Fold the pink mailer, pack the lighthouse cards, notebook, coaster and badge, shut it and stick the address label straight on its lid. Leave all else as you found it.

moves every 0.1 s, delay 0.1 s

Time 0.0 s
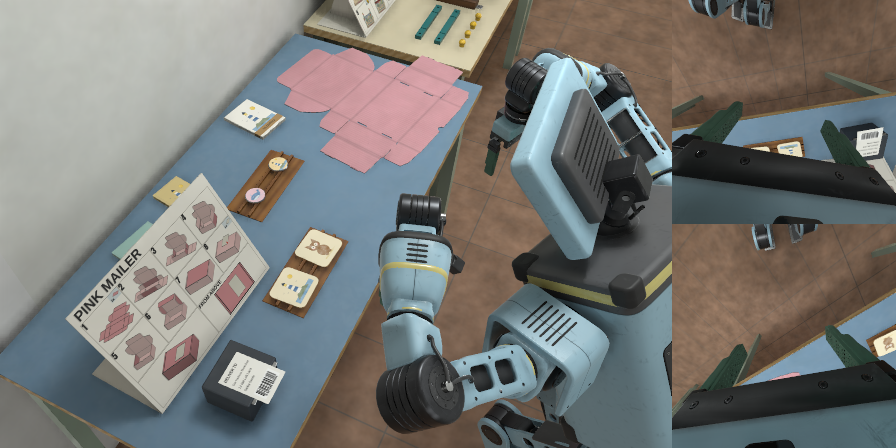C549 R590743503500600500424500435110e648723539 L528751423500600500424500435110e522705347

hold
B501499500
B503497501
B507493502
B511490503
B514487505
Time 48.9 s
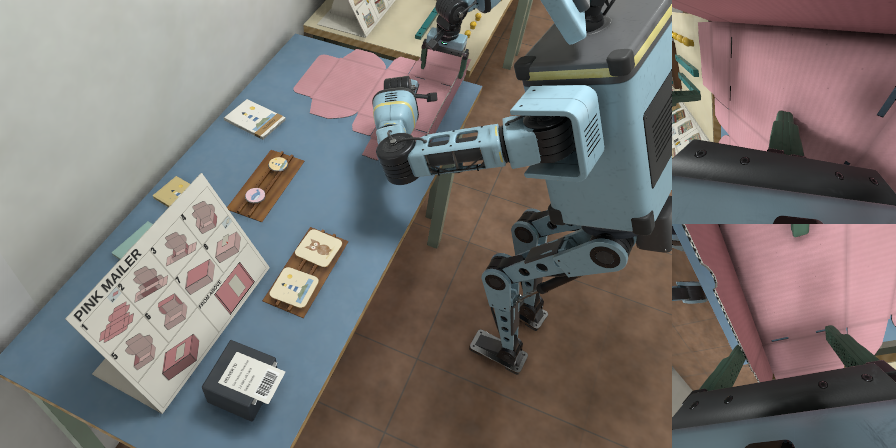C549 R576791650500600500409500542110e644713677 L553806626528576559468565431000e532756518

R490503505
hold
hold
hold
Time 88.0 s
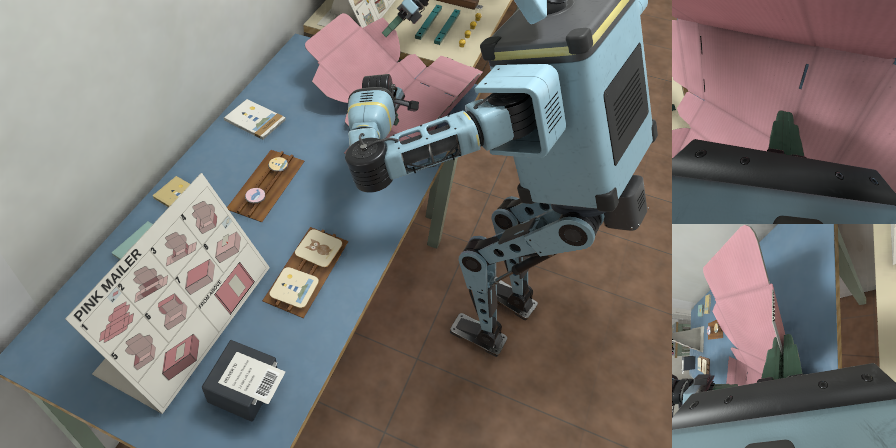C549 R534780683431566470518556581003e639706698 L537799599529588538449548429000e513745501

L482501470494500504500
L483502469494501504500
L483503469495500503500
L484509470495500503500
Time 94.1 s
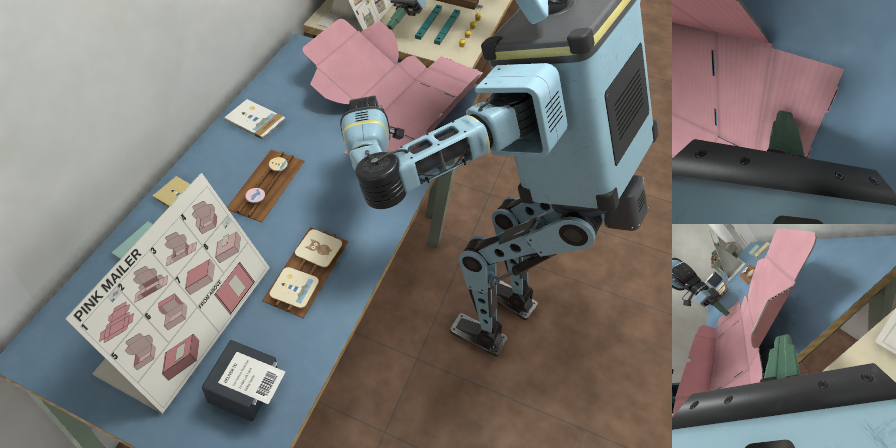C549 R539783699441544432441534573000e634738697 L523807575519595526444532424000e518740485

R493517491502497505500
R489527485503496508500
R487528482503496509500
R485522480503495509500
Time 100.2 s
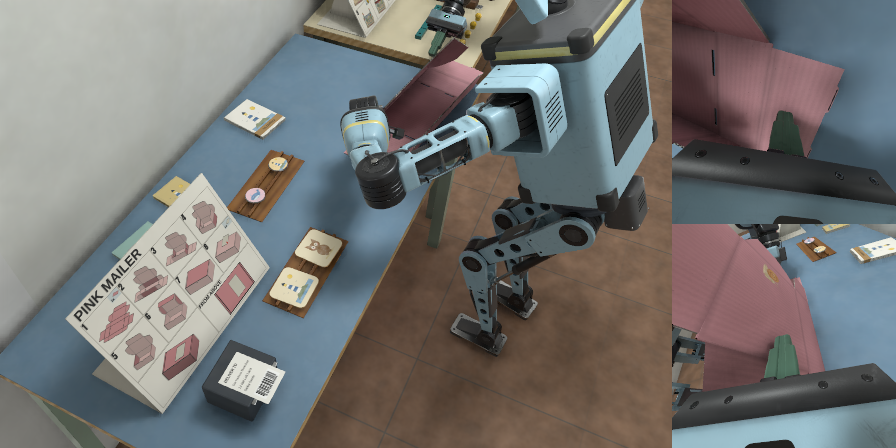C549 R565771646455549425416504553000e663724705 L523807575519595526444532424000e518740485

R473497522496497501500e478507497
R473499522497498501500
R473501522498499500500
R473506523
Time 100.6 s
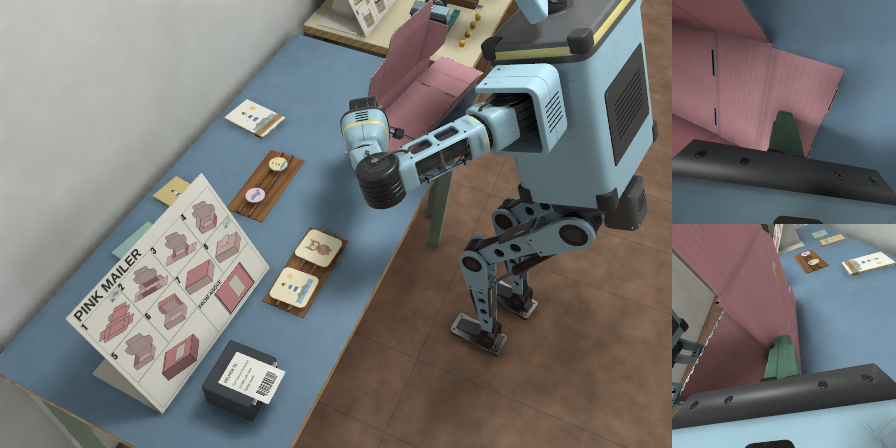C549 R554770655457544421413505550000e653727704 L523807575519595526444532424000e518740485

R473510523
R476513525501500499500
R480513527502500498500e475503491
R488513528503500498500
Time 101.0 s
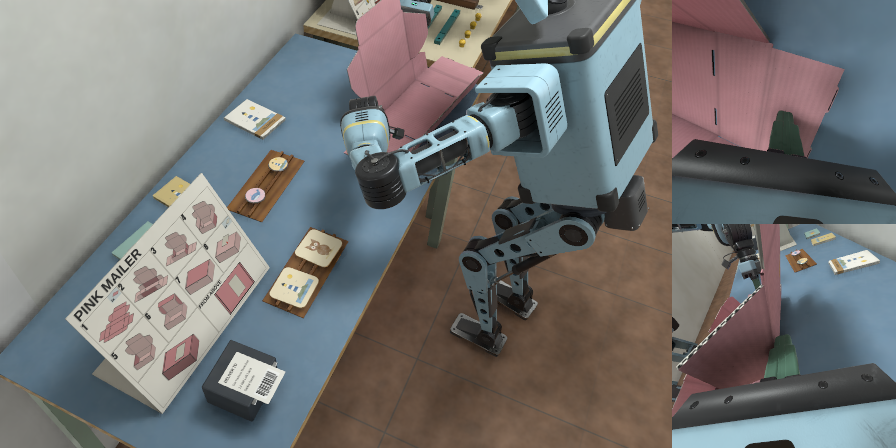C549 R544774666459545421413507549000e643731701 L523807575519595526444532424000e518740485

R496513527504500498500
R507515525504499496500
R514512522505499495500
R521513523505499495500
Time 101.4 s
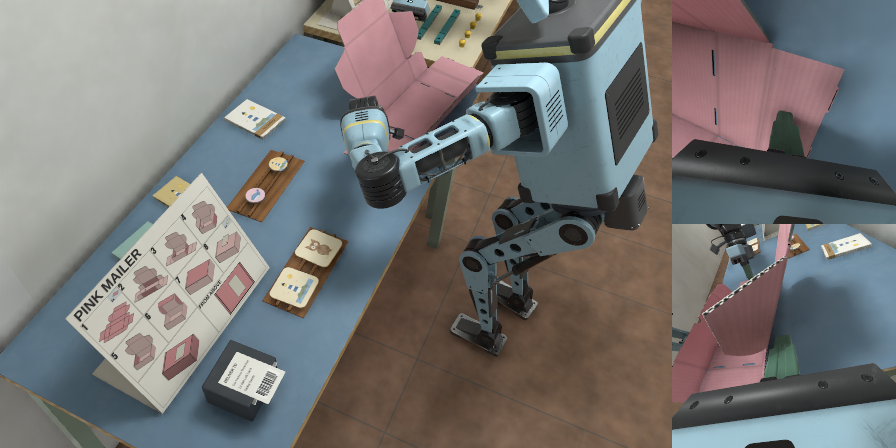C549 R545779677462551423413508548000e637732699 L523807575519595526444532424000e518740485

R524512523504498496500
R516509516
R505504506
hold
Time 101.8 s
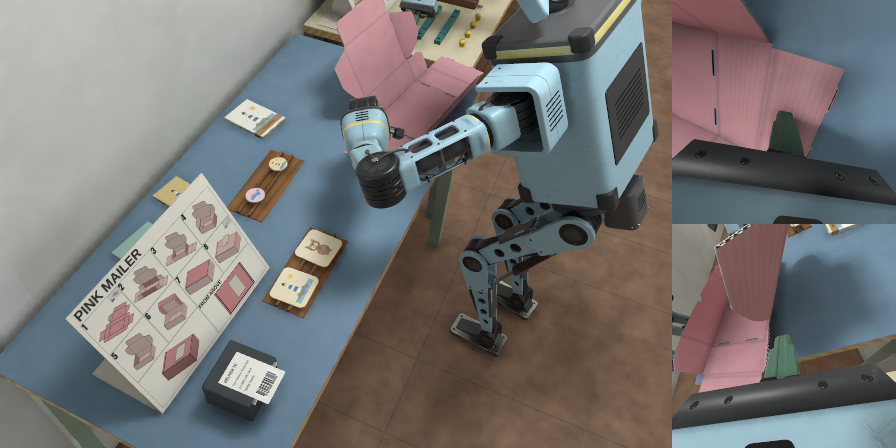C549 R553783684465556425412510547000e642732700 L523807575519595526444532424000e518740485

hold
hold
hold
R498500500
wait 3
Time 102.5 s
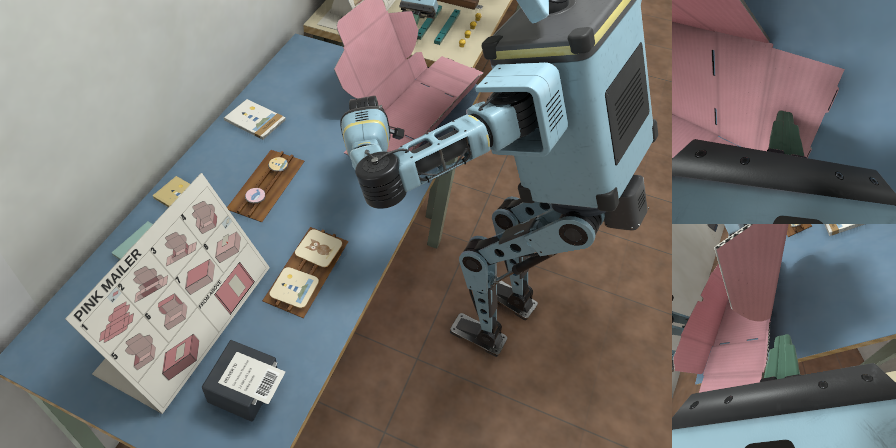C549 R553783684465556425412510547000e642732700 L523807575519595526444532424000e518740485

R504514499501496502500
R510528497502493504500
R511534495502492506500e500514499 L500513500
R510532492502491506500
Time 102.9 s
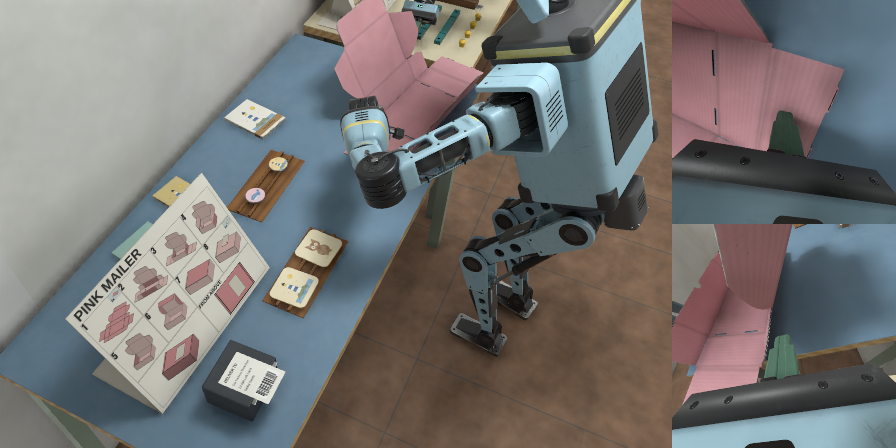C549 R556790683468556424409505542000e642735700 L523807575519595526444532424000e518740485

R510531488501492503500
R511526486500495501500 L500512499
R513512488501499500500
R515498491502502499500
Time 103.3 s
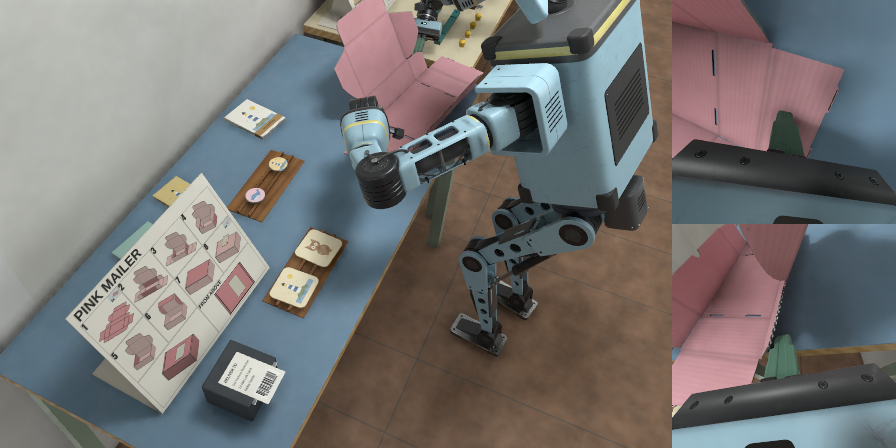C549 R561802678473556421406500533000e642740699 L523807575519595526444532424000e518740485

R514491490502503499500
R513492488502503499500
R511493487503504498500
R510494487504506498500
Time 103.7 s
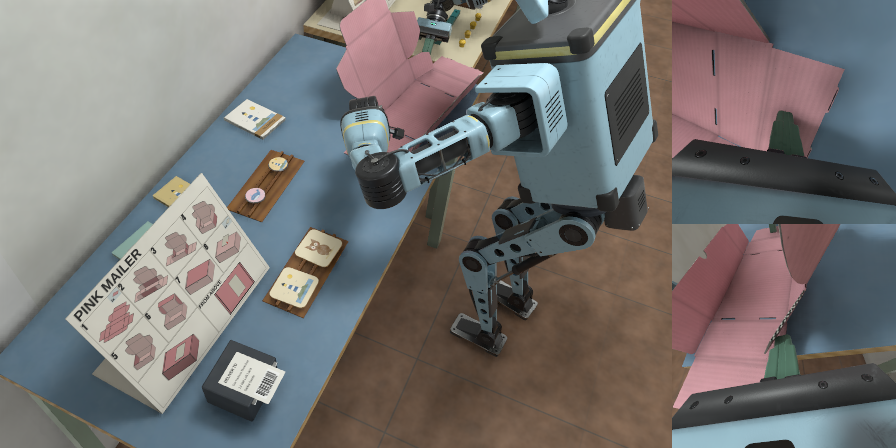C549 R567798673470559425407500537000e652737702 L523807575519595526444532424000e518740485

R509493486504508498500
R508495484504509498500
R504495483503511498500e515485503
R502495483503513498500
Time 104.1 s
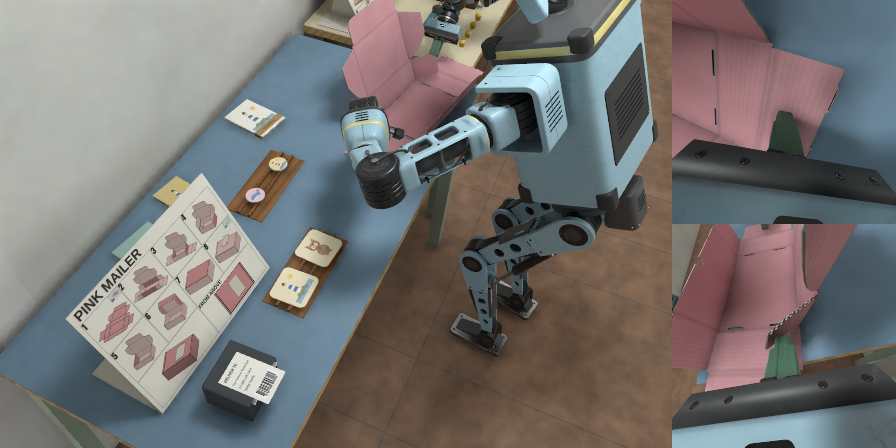C549 R571796667462564433413500549000e662731704 L523807575519595526444532424000e518740485

R498495484503514497500
R495495484503514497500
R492496485503514498500
R491496486502514498500
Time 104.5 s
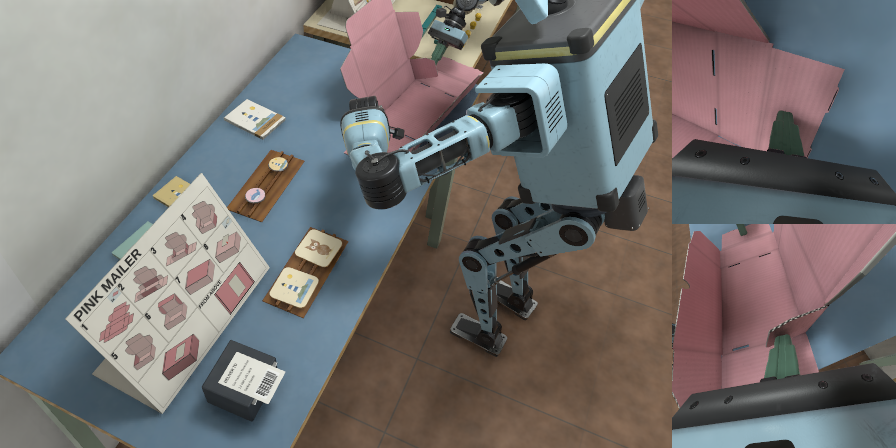C549 R570793660452569445425500566000e665724705 L523807575519595526444532424000e518740485

R489498487501514498500
R488499488501514499500e473468494
R488500491501512499500e473471493
R490500494500508499500e477478492
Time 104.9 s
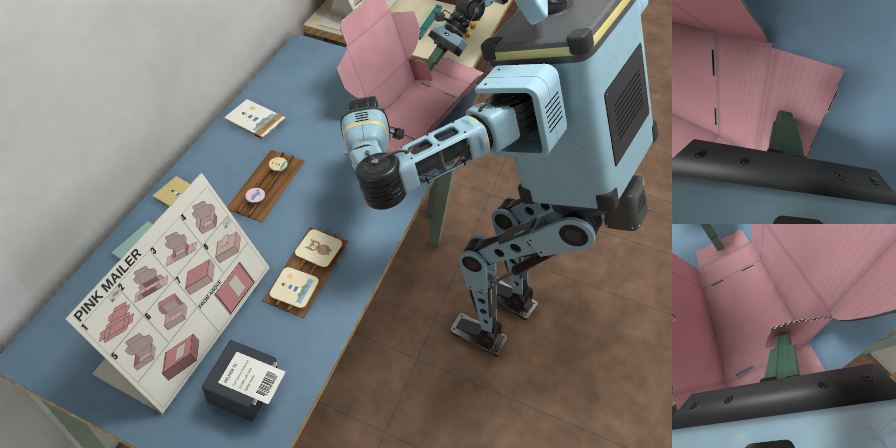C549 R566793654443571458440499580000e657712704 L523807575519595526444532424000e518740485

R491501492499505499500
R493503491499505499500 L500513499
R490502494500507500500
R486502497501507500500
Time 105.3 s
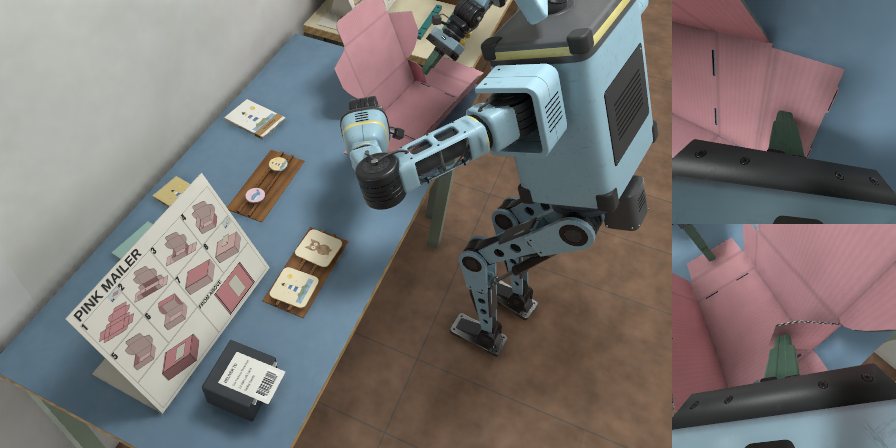C549 R563793651440571463447500585000e651710702 L523807575519595526444532424000e518740485

R483503496501506499500
R488502496
hold
hold
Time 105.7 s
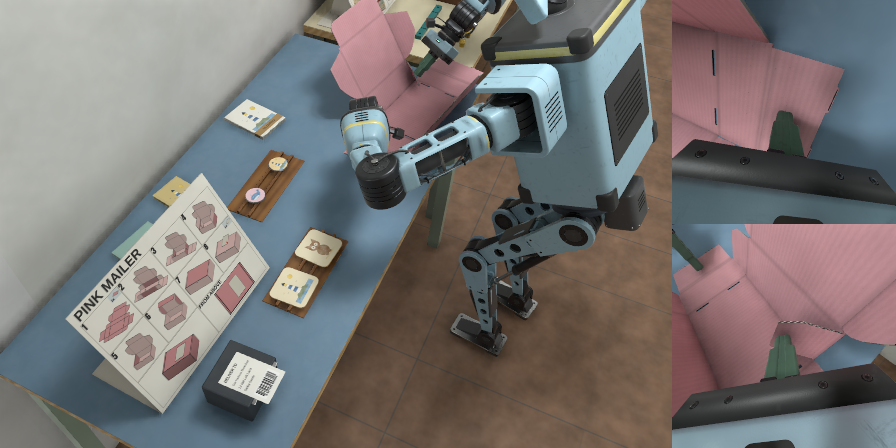C549 R558793649438572468453500588000e650718703 L523807575519595526444533424000e518740485

hold
hold
R498502500
R499502500
hold
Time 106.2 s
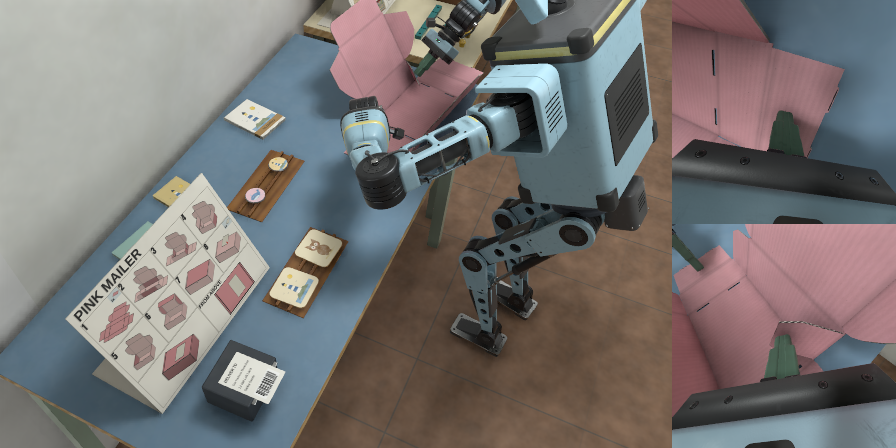C549 R558793649438572467453499588000e650718703 L523807575519595526444532424000e518740485

hold
R500502500e501502500
R506500503500496500500e506495501
R512498506500491500500e509485501
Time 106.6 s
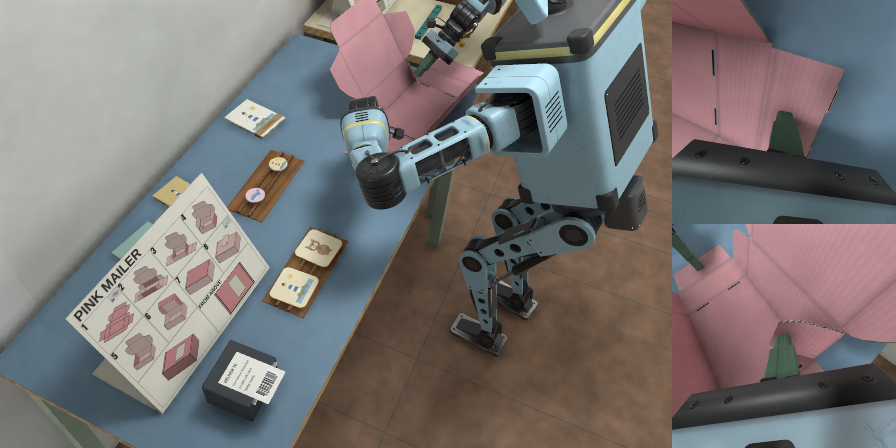C549 R558794649438572467453500588000e650719703 L523807575519595526444532424000e518740485

R513497509499490500500e509483500
R509499512499491501500
R508501513499492501500
R509503512499492501500e525526505
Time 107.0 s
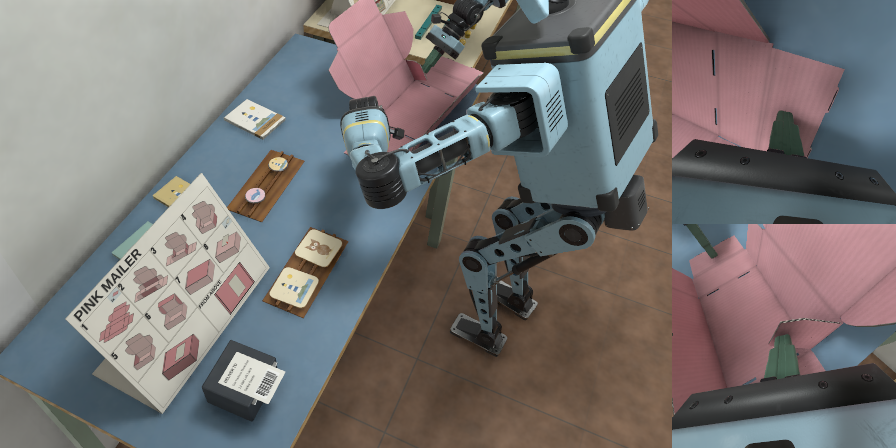C549 R564792653442571459442500581000e655714703 L523807575519595526444533424000e518740485

R510501516499490501500
R513502524498489502500
R519501526497490503500
R529502521498493502500 L500512499
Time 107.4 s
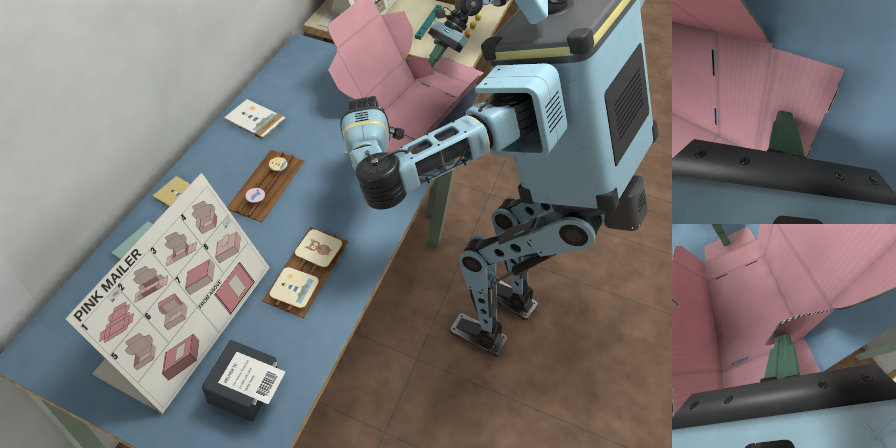C549 R569793660447569450431500573000e666725705 L523807575519595526444533424000e518740485

R535501512498495502500
R537501505498496501500
R536501500499498501500
R536503497
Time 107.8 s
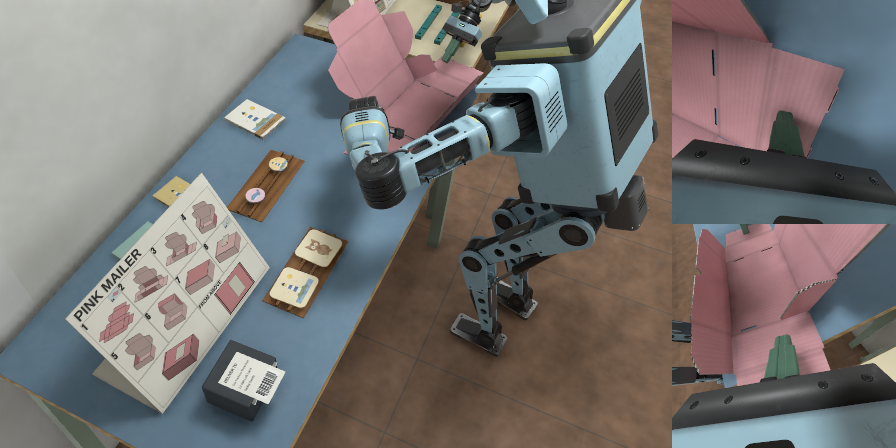C549 R584793666449565444426500567000e682729703 L523807575519595526444532424000e518740485

R537505493
R537506488
R534507483
R530509477
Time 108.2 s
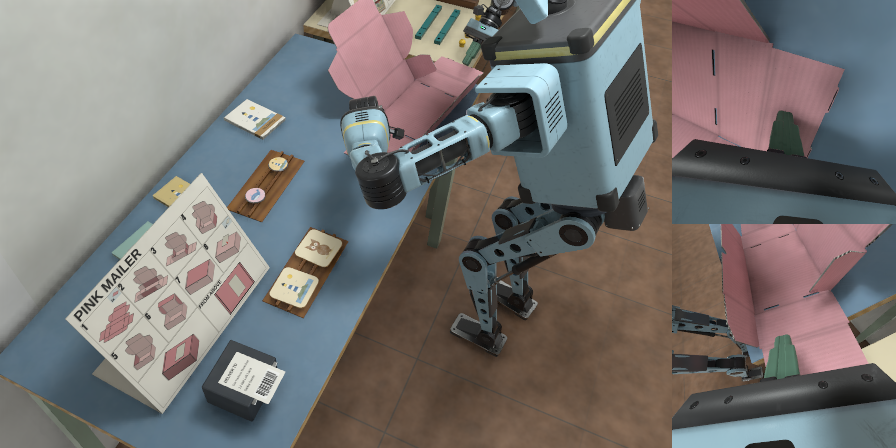C549 R600795663449565444425499567000e698728699 L523807575519595526444532424000e518740485

R524510474
R521510474
R510509474
R492508472
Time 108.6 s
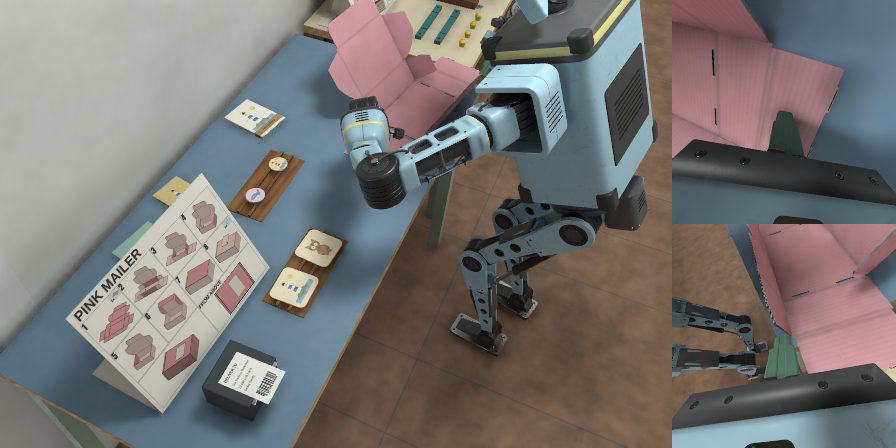C549 R611799652449565444425499567000e707728694 L523807575519595526444532424000e518740485

R484505476
R489502488 L500513499
hold
hold
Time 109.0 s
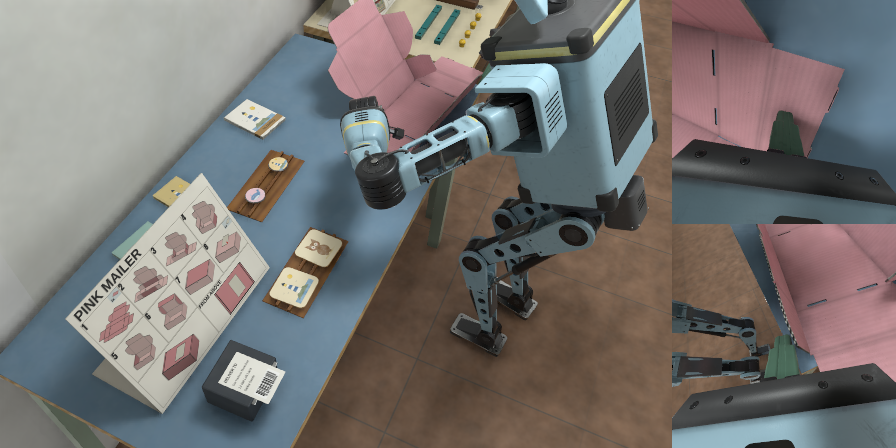C549 R608801643449565443425500566000e701731697 L523807575519595526444533424000e518740485

hold
R498500500
R498500501
R494498507499499500500
R488495514e493496503
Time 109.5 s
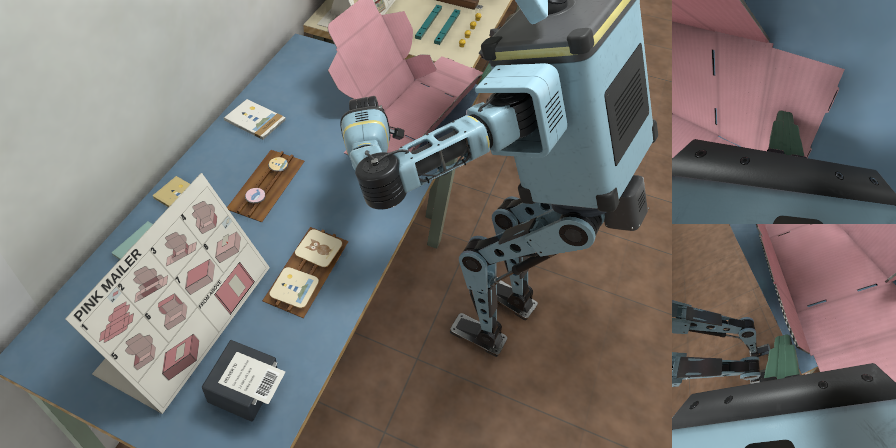C549 R608800643449565443425500566000e701731697 L523807575519595526444532424000e518740485

R484494516501500499500
R482495514503501497500
R481497511504501496500
R479497509505501496500
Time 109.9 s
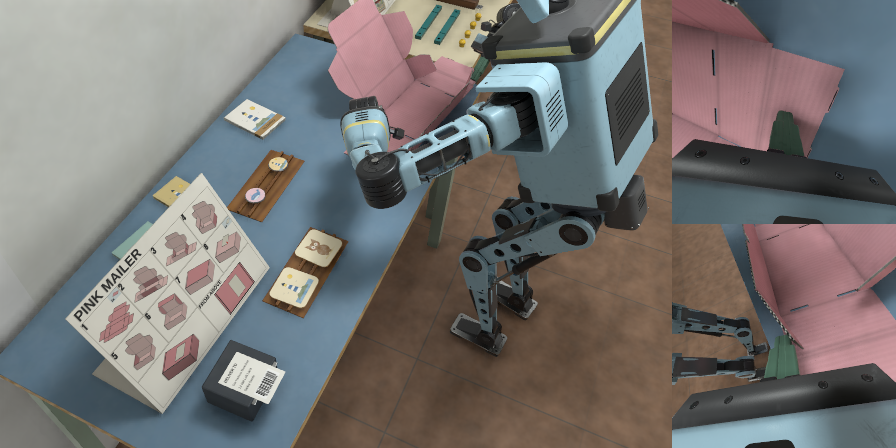C549 R602798649451567445425500566000e697729699 L523807575519595526444532424000e518740485

R478497506506501495500
R478496503506501495500
R477496499506500495500e468493508
R478497496506498495500
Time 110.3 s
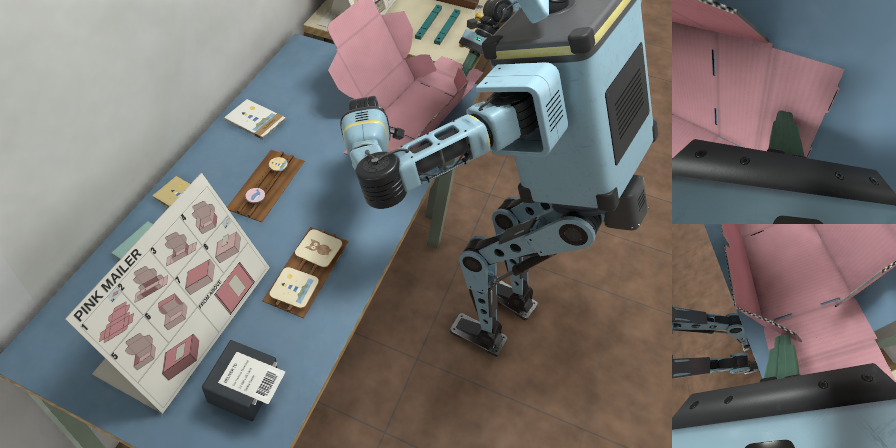C549 R593796651456575451426500567000e687729702 L523807575519595526444532424000e518740485

R480496492507496494500
R483496488507495494500
R485496485507494495500
R487497484507493495500
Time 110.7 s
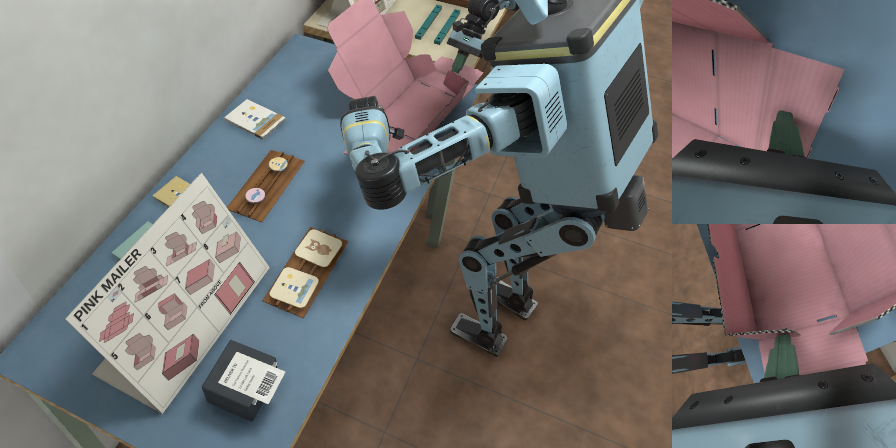C549 R585795647465583456422500562000e671725705 L523807575519595526444532424000e518740485

R489498483507492495500
R490499482506491495500
R493501480506490496500
R495501480506490497500
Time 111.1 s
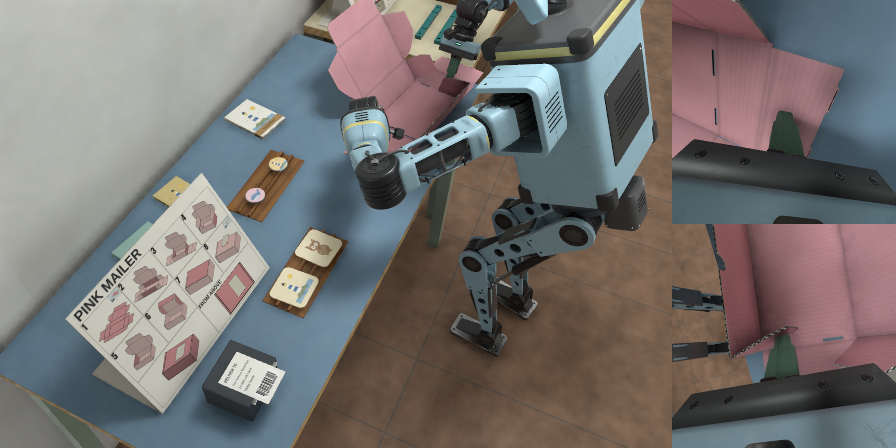C549 R581794640477589461415500552000e656722704 L523807575519595526444532424000e518740485

R497501487504494498500e479493495
R498501496
hold
hold
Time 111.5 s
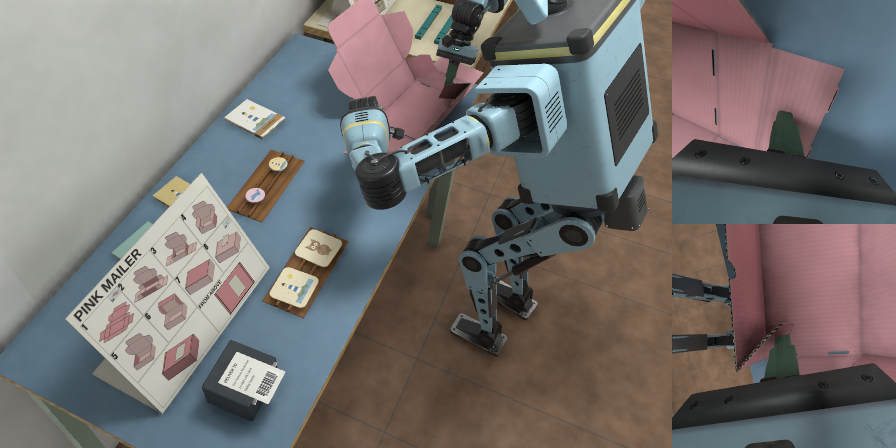C549 R580794635482591464411500546000e646720702 L523807575519595526444532424000e518740485

hold
R499501500
hold
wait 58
R499501510497505501500
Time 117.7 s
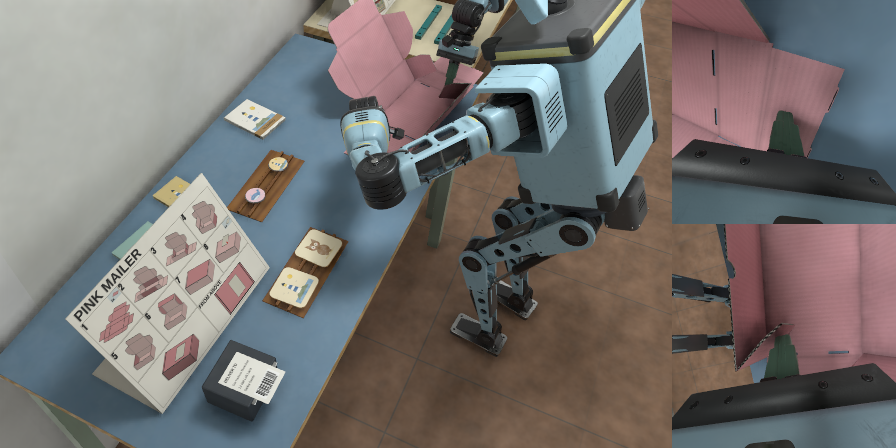C549 R581794635481591464411500546000e647720702 L523807575519595526444532424000e518740485

R500501519494510503500
R506501522493511504500
R512502520494510504500
R517503520494508504500
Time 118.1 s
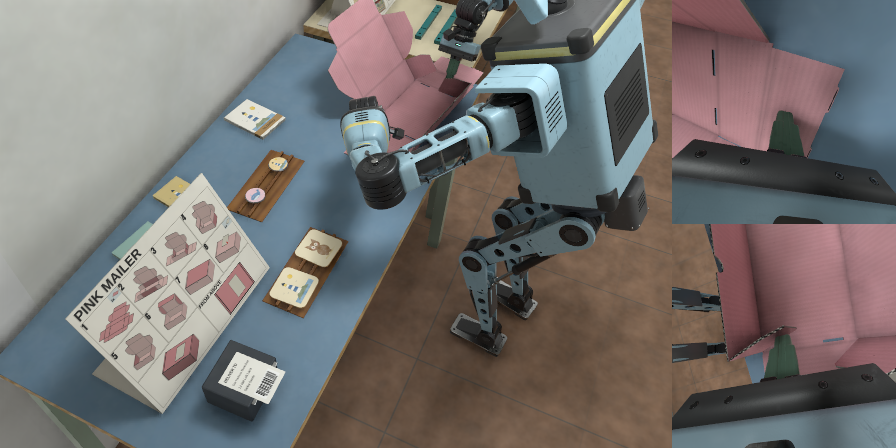C549 R582794642474588460417500555000e657723704 L523807575519595526444532424000e518740485

R520504521494505504500
R522503522495501504500
R522502524496499503500e540501495
R520501526496498502500
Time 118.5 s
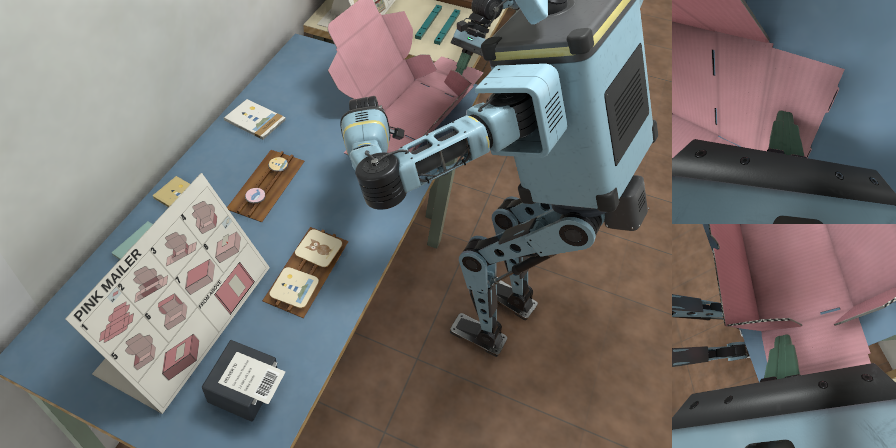C549 R591795650465583456421500562000e677726704 L523807575519595526444532424000e518740485

R518501527497497502500
R519501526498497501500
R519501525498498501500
R519504525498499501500
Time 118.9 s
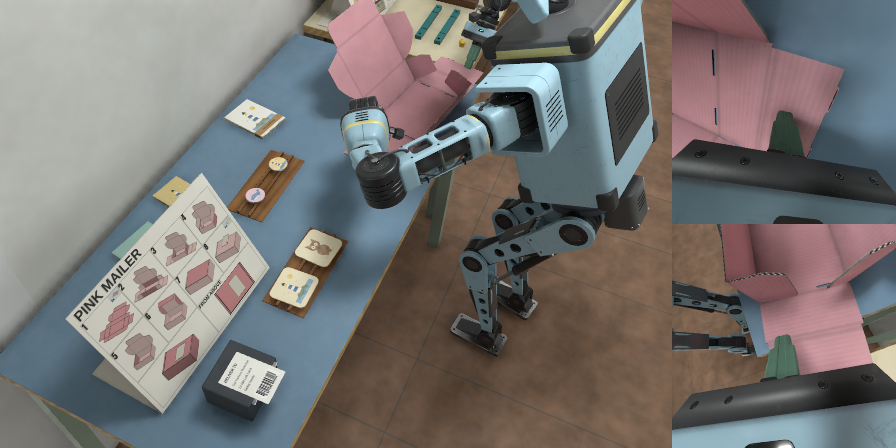C549 R600795661464579451419500559000e691726701 L523807575519595526444532424000e518740485

R520508524
R520511523499500500500
R520514523499500500500
R520517523499500500500
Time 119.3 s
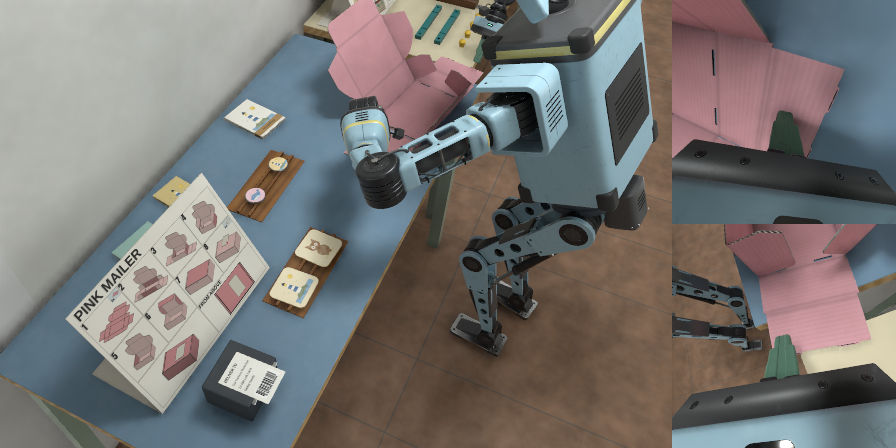C549 R609798672463578449419500558000e701727698 L523807575519595526444532424000e518740485

R520517520499500500500
R512511512
R503504504
R499501501500500500500
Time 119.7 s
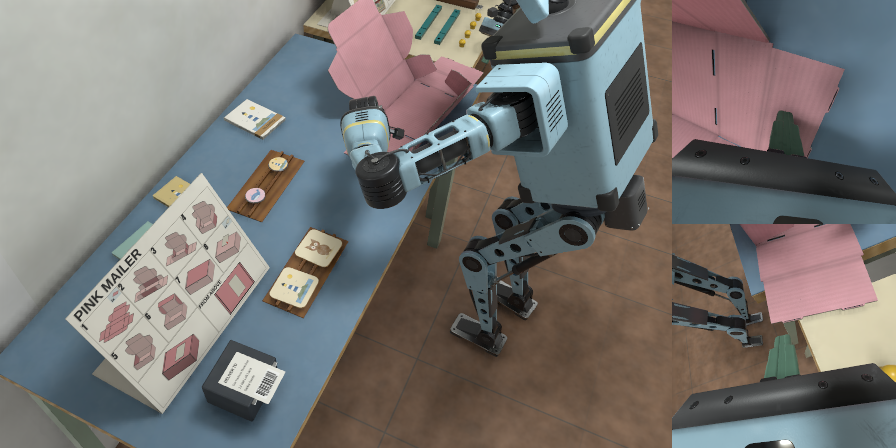C549 R618804679463577448419500558000e705727695 L523807575519595526444532424000e518740485

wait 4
R498500500
hold
R498499501
hold
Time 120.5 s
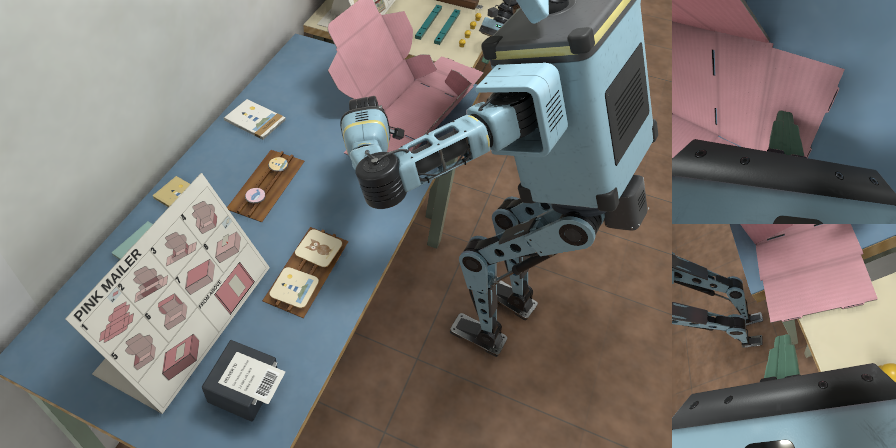C549 R618804679463577448419500558000e705727695 L523807575519595526444532424000e518740485

hold
R499501500
L500508500
L500500500
L500491501
L500482501
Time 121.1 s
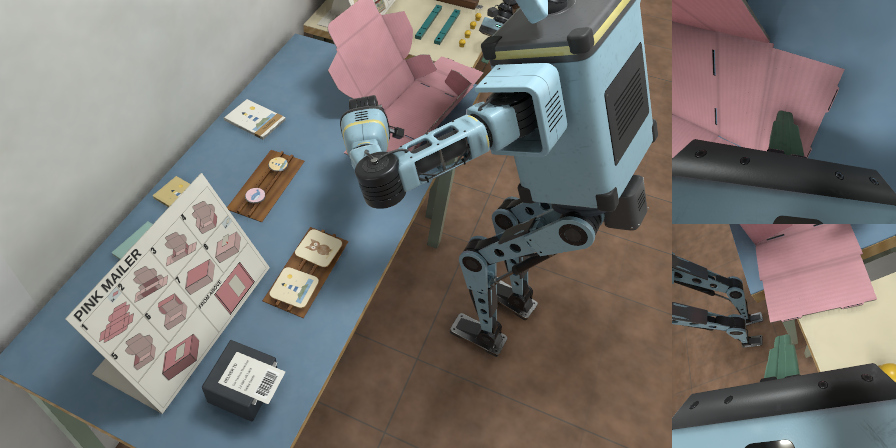C549 R617804680463577448419500558000e705727695 L523806575520595525444532423000e518740485

L506481507501500499500
L515488519503500497500
L520495529505500496500
L522498533506500496500
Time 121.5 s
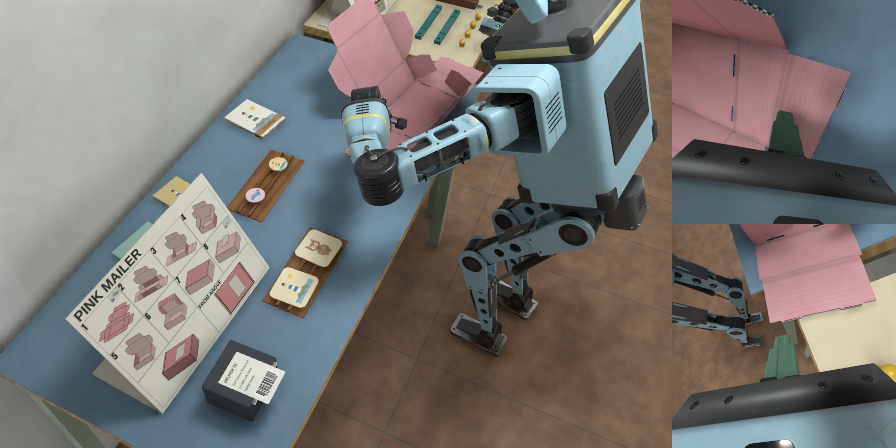C549 R617804679463577448419500558000e705727695 L526800579521594527445535424000e517739487

L522499533507500496500
L522498532506499496500
L521499531506499495500e495508521
L520500530506500495500
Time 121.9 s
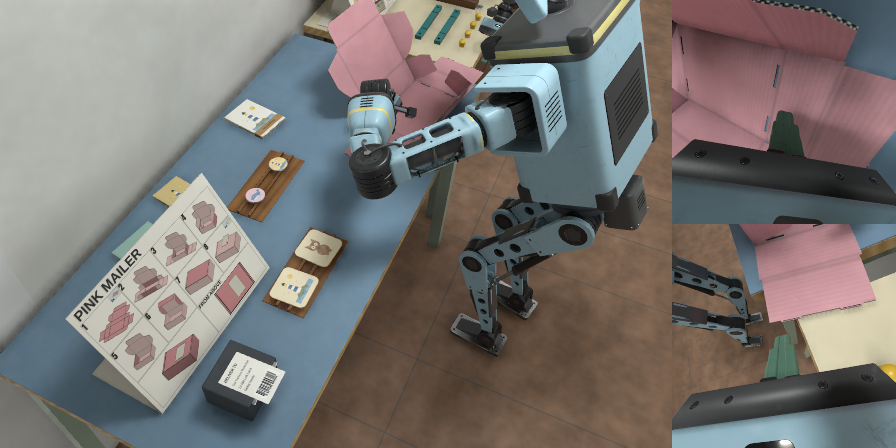C549 R617804680463577448419500558000e705727695 L536799593527590535448544427000e515744497

L520500529506500496500
L521499529507500496500
L520500528507499496500
L520502528506499496500
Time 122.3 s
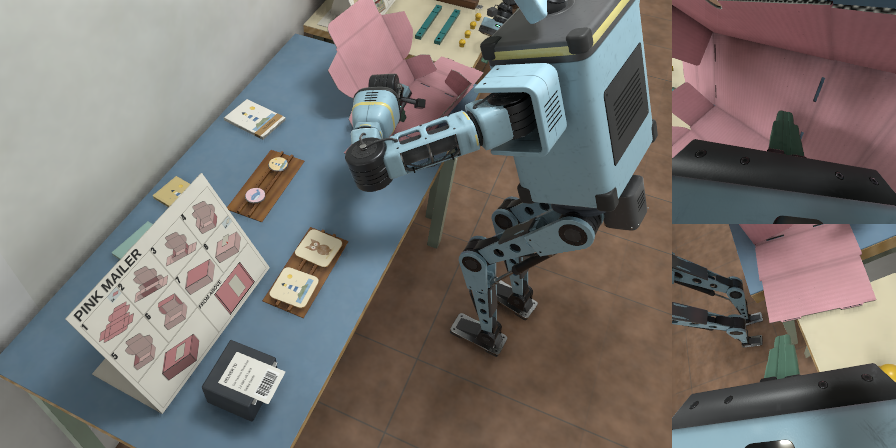C549 R617804680463577448419500558000e706727695 L545798606533584543451554432000e514748506

L519506528505500496500
L519513527505500497500
L515513520504500498500
L507507509
